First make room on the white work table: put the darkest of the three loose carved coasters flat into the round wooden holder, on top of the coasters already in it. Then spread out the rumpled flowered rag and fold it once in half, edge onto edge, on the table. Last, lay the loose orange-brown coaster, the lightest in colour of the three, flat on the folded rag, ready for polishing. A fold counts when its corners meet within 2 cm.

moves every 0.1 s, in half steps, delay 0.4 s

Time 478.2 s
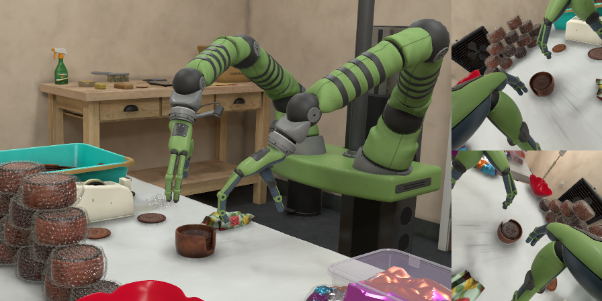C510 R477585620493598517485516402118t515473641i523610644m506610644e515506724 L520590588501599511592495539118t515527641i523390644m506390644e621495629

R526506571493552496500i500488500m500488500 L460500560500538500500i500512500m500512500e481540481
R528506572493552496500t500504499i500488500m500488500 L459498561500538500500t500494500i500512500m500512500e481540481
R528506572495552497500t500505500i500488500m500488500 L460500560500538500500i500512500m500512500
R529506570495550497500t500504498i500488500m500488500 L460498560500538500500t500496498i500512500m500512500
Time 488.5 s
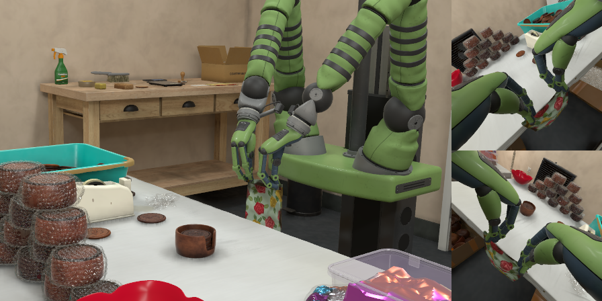C510 R520590670514599499445507416000t514530646i523542645m506543644e547463754 L537590651502599513592493539000t514470646i523458644m506458644e619460669

hold
R501520503 L501520503502500501500
R501540503 L501540503
R499566502 L501566503
R499586502 L500586500
R488592493 L490590489
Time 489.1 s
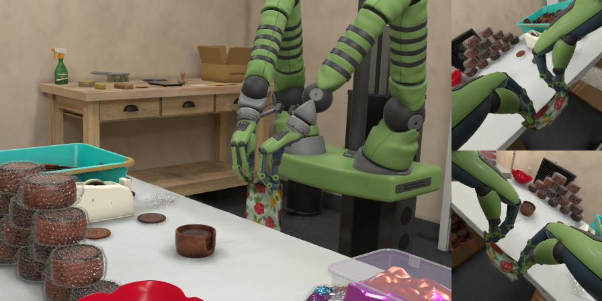C510 R520591670514599499445507416000t514530646i523542645m506543644e547463753 L537591651502599514592493539000t514470646i523458644m506458644e618460669

R469582478 L470578472
R447558460 L451556455
R433534446 L434534444497500501500
R425516438 L425516438e473546445
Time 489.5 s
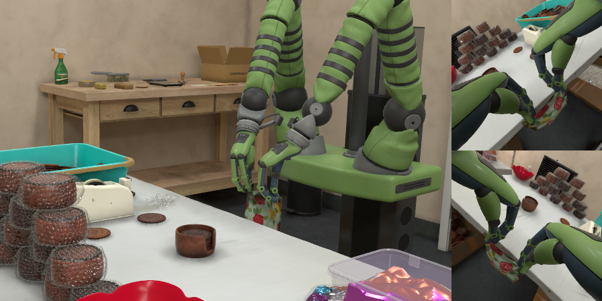C510 R520602670514599499445507416000t514530646i523542645m506543644e546468745 L536602651502599515592493539000t514470646i523458644m506458644e602463672

R422508436 L422506436e492546431
R424502437 L424502437e510552414
R426502441 L427500440
R431500444 L430500442
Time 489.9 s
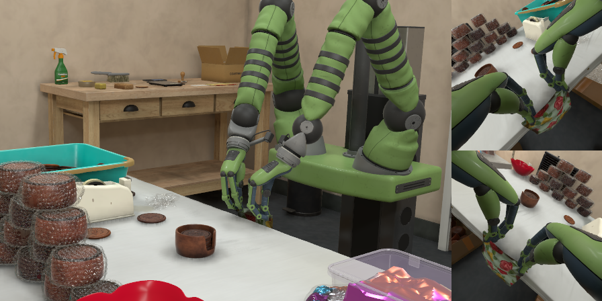C510 R511610662514599499445507416000t514530646i523542645m506543644e538476737 L527610643502599514592493539000t514470646i523458644m506458644e592471667

R431498444 L431496440e549582382
R433498446 L434494439
R438500451 L442496446
R453506463 L453500458
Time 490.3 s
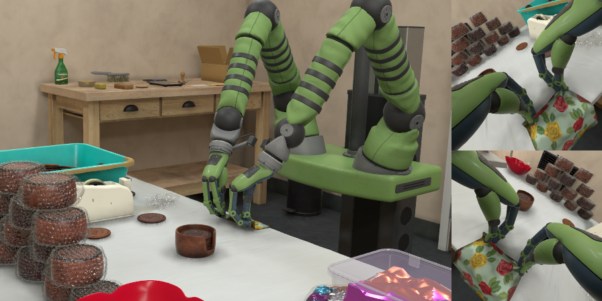C510 R499610653514599499445507416000t514530646i523542645m506543644e527483735 L515611634502599514592493539000t514470646i523458644m506458644e595479652

R472510480 L473508478
R490514494 L493514493
R499510502
L502506504
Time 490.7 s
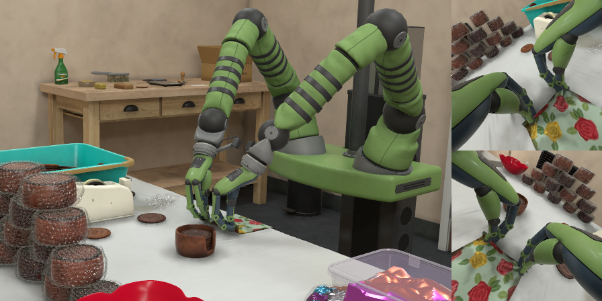C510 R490611644514599499445507417000t514530646i523542645m506543644e519489733 L506611625502599514592493539000t514470646i523458644m506458644e600491638

hold
hold
hold
R497504501t502515499i497492495m499496498 L497502501t502485499i497508495m500504497
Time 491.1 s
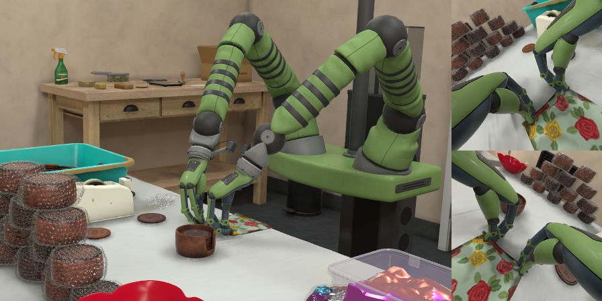C510 R488612643514599499445507416000t514530646i523542645m506543644e518491732 L505612624501599514592493539000t514470646i523458644m506458644e599493637

R494504498t501507500i499501497m500504499 L495502497t501494500i499499498m500496499
R492504495t501494500i501515499m500516500 L492502495t501507501i501485500m501484500
R489504495t501486500i501521500m500515499 L490502494t501514501i501480500m500483500
R490504494t501484500i501521501m500518500 L491502492t500516500i500480500m500482500
R490504496t500485500i499511501m500510501 L491502492t500514499i499489500
R492502495t499490500i499504500m500506501 L493502493t500509499m500494500
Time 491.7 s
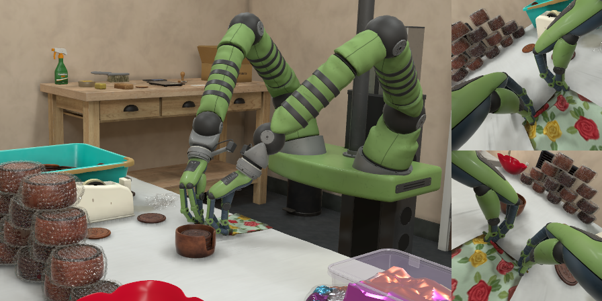C510 R488612643514599499445507416002t514531646i523546643m506548643e517492732 L504612623501599514592493539002t515470646i523454643m506453643e599494637

R492502495 L491502492t500506499
R490502494m500504502 L490502494t500503499
R490502494 L490502494t499501500m500497502
R490502494t500502500m500505502 L490502494m500496502
